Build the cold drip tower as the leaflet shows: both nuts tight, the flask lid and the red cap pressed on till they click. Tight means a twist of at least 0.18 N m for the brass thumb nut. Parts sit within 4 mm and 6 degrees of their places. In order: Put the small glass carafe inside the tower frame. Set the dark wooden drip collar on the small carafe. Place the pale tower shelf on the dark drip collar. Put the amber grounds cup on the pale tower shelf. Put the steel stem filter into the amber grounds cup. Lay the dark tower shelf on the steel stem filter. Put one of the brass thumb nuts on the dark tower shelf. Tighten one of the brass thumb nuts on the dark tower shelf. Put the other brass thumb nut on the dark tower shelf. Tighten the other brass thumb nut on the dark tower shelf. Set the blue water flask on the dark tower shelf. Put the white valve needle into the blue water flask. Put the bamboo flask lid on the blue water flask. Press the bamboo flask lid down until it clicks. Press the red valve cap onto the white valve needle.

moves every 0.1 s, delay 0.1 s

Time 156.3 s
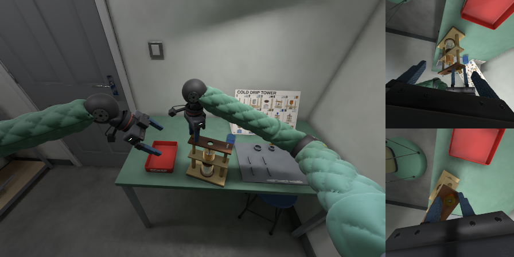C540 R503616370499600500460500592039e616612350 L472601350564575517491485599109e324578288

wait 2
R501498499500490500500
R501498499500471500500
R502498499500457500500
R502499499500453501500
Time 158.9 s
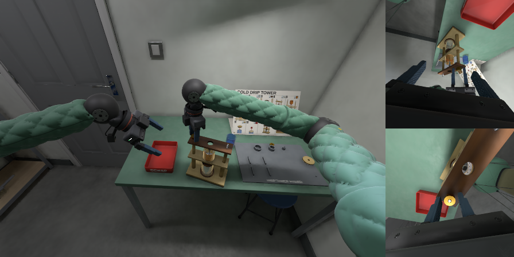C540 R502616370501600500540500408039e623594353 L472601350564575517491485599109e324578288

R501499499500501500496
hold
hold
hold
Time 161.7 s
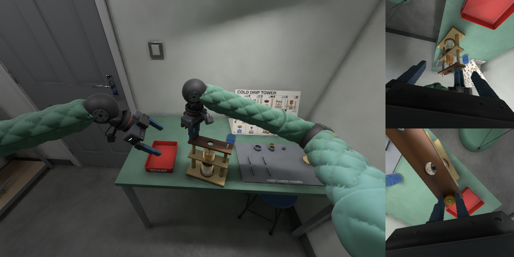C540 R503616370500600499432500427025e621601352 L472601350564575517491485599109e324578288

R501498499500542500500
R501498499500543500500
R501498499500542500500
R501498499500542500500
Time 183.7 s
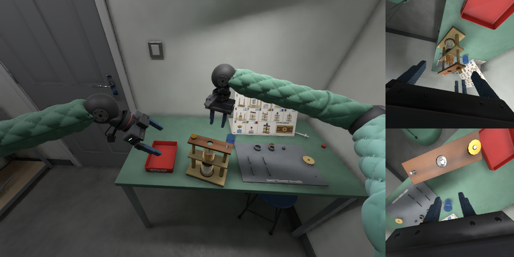C540 R529608382500600499411500545042e646574342 L472601350564575517491485599109e324578288

R546509517501498500500
R545512515501498500500
R544514515500498500500
R544516514500498500500
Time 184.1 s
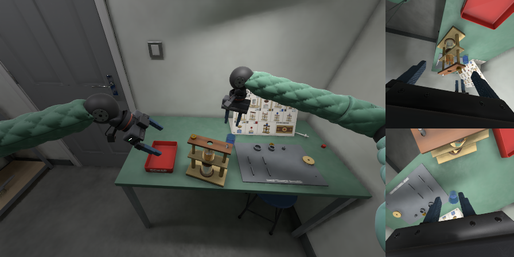C540 R548612389500600500409500542042e658574331 L472601350564575517491485599109e323578288

R543518513
R543519512501498500500e517500479
R542520512
R542520511500498499500
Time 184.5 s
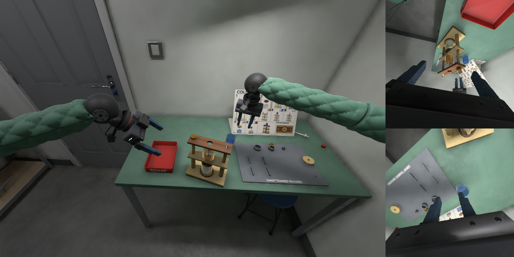C540 R567621396499600500408499539042e667575320 L472601350564575517491485599109e323578288

R543520511
R541519511500498500500
R541520512
R541520511501499500500
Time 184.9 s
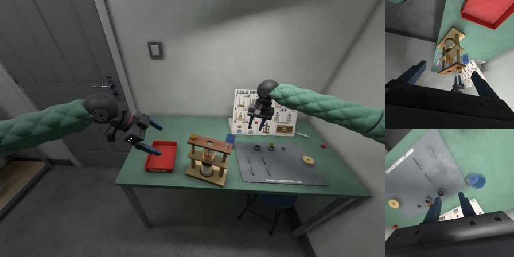C540 R585630401499600499407500537042e673575312 L471601350564575517491485599109e323578288

R542520511501498499503e507499489
R541519511
R541519511500499500500
R539519510500499500500
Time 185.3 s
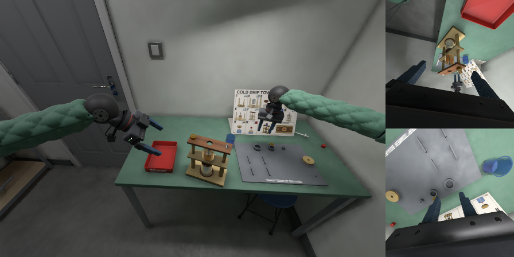C540 R602639406500600499406500535045e677575305 L471601350564575517491485599109e323578288

R535518509501498500500
R531518508
R526517507500499499500
R521517505500499499500
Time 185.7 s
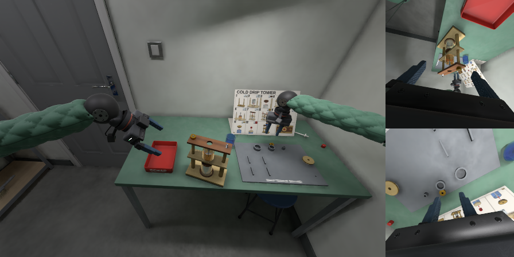C540 R617647411499600500406499533045e679576301 L471601350564575517491485599109e323578288

R516517504
R512518503
R508519502
R505520501
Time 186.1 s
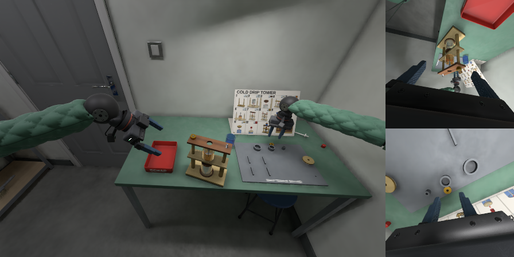C540 R623655413500600499405500532045e679578300 L471601350564575517491485599109e323578288

R503520500
R502521499e494507509
R501520500
R501518500
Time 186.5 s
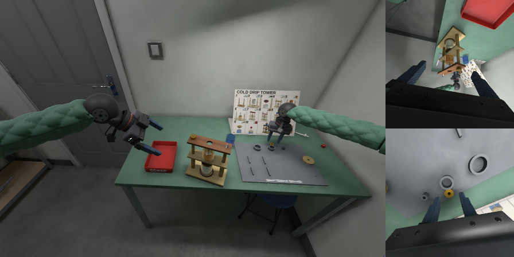C540 R625665413500600499405500532045e679580301 L471601350564575517491485599109e323578288

R500517499
R500512498
R500507499
R500503499
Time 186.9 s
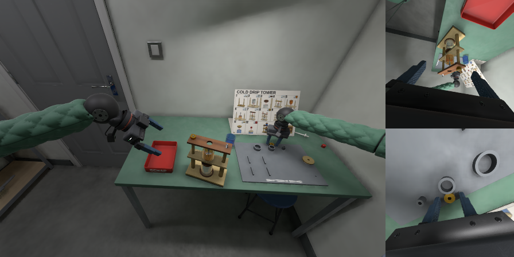C540 R625671413500600499405500532045e678582302 L471601350564575517491485599109e323578288

hold
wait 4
R498497499
hold
hold
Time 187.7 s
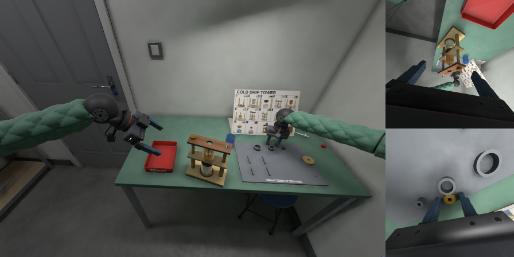C540 R625672413500600500405500532045e678582302 L471601350564575517491485599109e323578288

R499498499
hold
R499498499500500500493
R500499498
R500500497500500500492
R500499497500500500492
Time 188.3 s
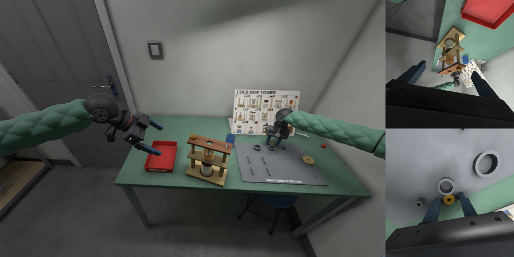C540 R625672413500600499405500532038e677583302 L471601350564575517491485599109e323578288

hold
R499498499500500500492
hold
R499498499500500500492
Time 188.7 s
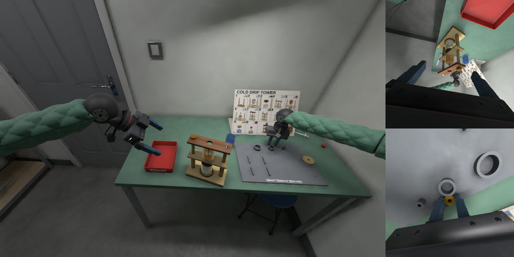C540 R625672413500600499405500532025e678583302 L471601350564575517491485599109e323578288

hold
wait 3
R499493500
R499488500
R500480500
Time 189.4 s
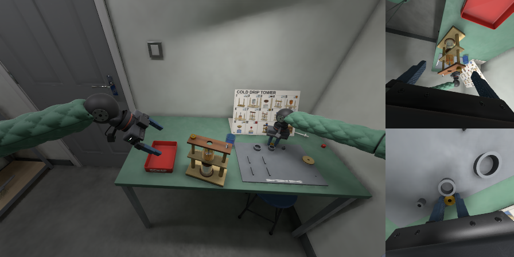C540 R625672412500600499405500532025e678582302 L471601350564575517491485599109e323578288

R500475500
R498471498500499500500
R496472497500497500500
R495475495500493500500
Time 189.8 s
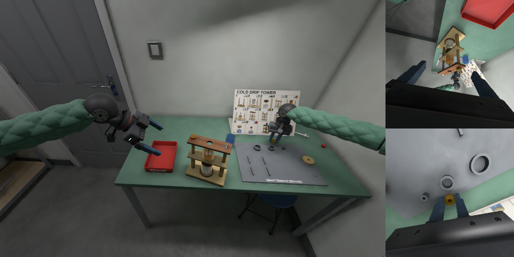C540 R625663413500600499405500532025e679580301 L471601350564575517491485599109e323578288

R493479494500489500500
R490479492500485500500e499493504
R488477491500483500500
R487476490500483500500
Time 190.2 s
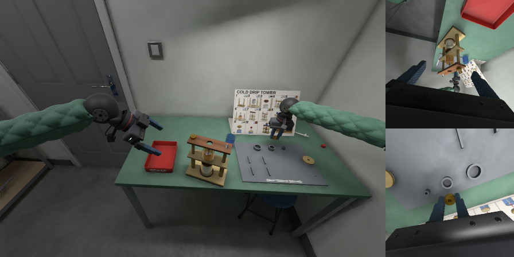C540 R622655411500600499402500518025e680577299 L471601350564575517491485599109e323578288

R487476489500482500500
R487475489500482500500
R487477489500483500500
R486476489500482500500
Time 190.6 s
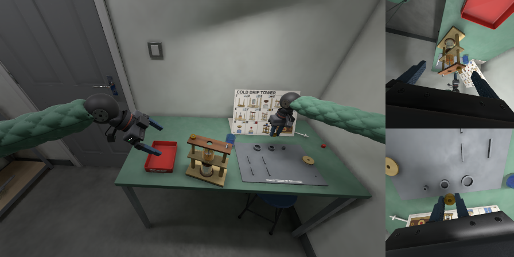C540 R617646407500600500400500492025e681574298 L471601350564575517491485599109e323578288

R486476490500482500500
R487476490500483500500
R487476489500483500500
R486477488500482500500
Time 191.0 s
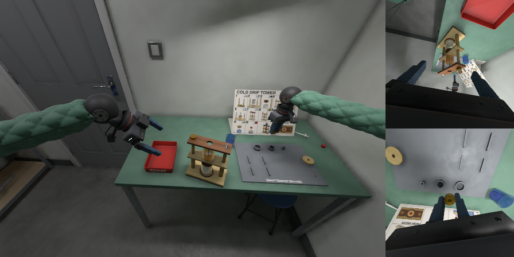C540 R612636403500600500405500468025e682572297 L471601350564575517491485599109e323578288

R485478488500482500500
R485479489500483500500
R484480488500483500500
R482481487500483500500
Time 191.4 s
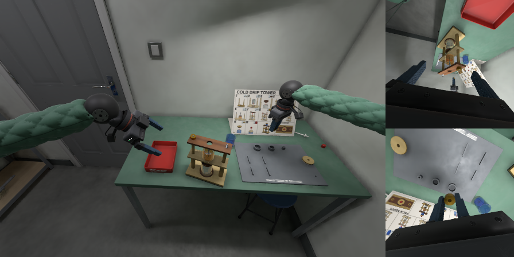C540 R606628399500600500417500445025e682570296 L471601350564575517491485599109e323578288

R481482487500483500500
R480483486500482500500
R479484486500482500500e496497509
R477485485500482500500
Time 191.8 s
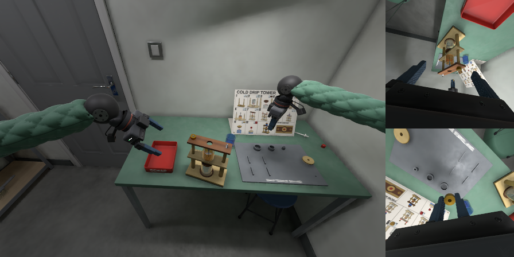C540 R599621394500600500433500426025e682569297 L471601350564575517491485599109e323578288

R477486485500483500500
R475488485500483500500
R474488484500482500500
R473489483500482500500
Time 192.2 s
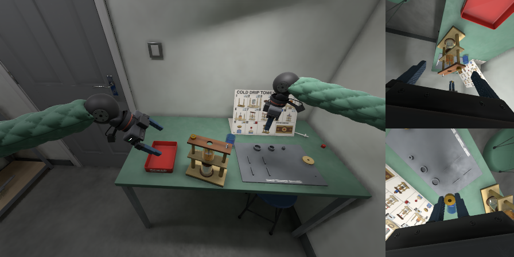C540 R591617389500600501451500413025e681568300 L471601350564575517491485599109e323578288

R473490483500483500500
R472491483500483500500
R472492483500482500500
R472492483500482500500e488500519
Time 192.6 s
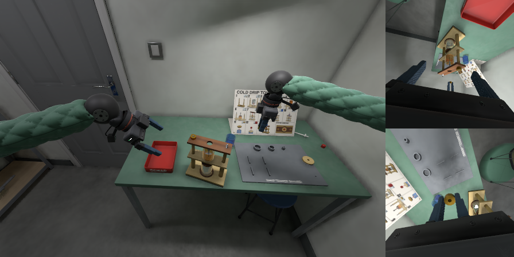C540 R578613381500600501478501403025e679569304 L471601350564575517491485599109e323578288

R472491483500483500500
R472491482500483500500
R472492482499482500500
R472491483499482500500
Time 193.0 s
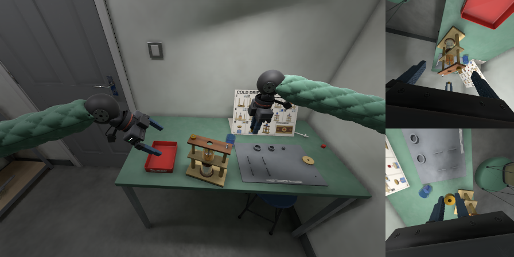C540 R568610375500600501500501400025e675569310 L471602350564575517491485599109e323578288

R471491483500482500500
R472491483500483500500
R473491483500483500500
R474492484500483500500
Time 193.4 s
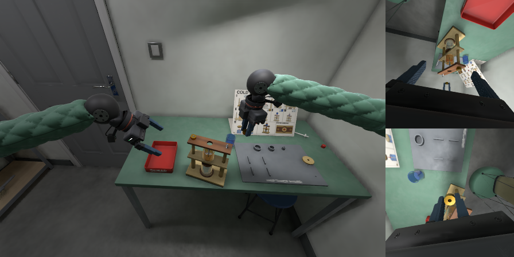C540 R556607367500600500528500404025e670570317 L472602350564575517491485599109e323578288

R475494484500483500500e483500521
R480495487500486500500
R483496490500488500500
R487498492500489501500
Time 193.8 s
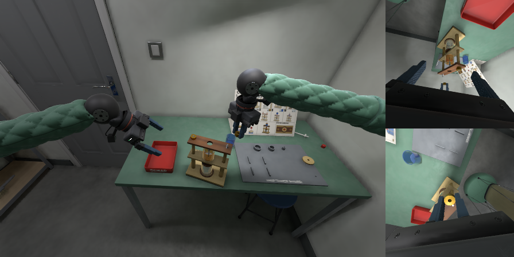C540 R546605361500600500549500413025e665569324 L472602350564575517491485599109e323578288

R490500493500491501500
R490501493500494500500
R488503493
R489507493
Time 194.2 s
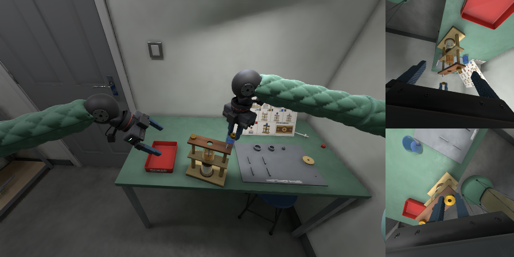C540 R541605359500600500560500420025e662570328 L472601350564575517491485599109e323578288

R491511494
R494510495
R497507497
R500503498
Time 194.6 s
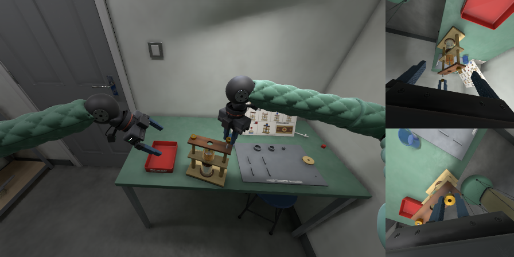C540 R537609357500600500561500421025e659573330 L472602350564575517491485599109e324578288

R500500499
hold
hold
R500499499
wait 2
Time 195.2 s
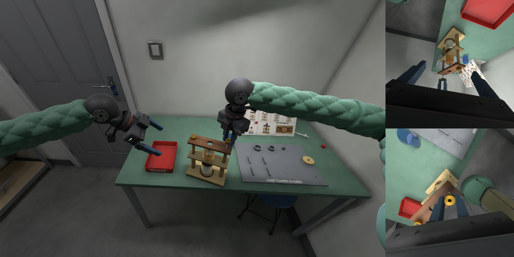C540 R537610357500600500561500420025e659573330 L472601350564575517491485599109e324578288

hold
hold
R501499499
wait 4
R499499499
R499500498
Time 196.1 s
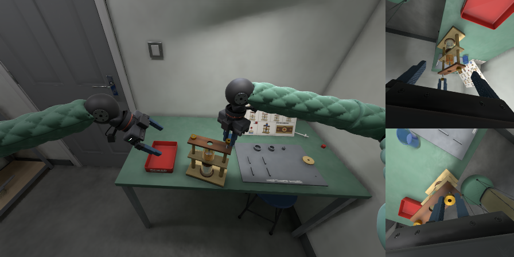C540 R537611357500600500561500420025e659573330 L472601350564575517491485599109e324578288

R499501498
R500501499
R500500499
R500500499
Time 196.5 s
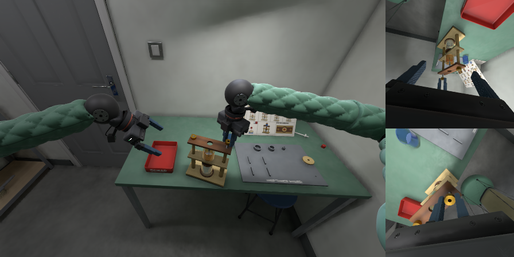C540 R537611357500600500561500420025e659574330 L472601350564575517491485599109e324578288

R500500499
R500501499
hold
R500501499
